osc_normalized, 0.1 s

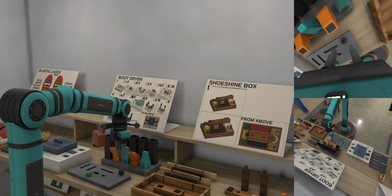R 589 -126 903, 0 0 -100, -66 -75 0, 40. Camera -790 -626 1461, 95 25 -19, 26 -97 0

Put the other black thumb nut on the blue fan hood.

[-0.002, -0.003, -0.076, 0.000, 0.000, 0.000, 0.27]
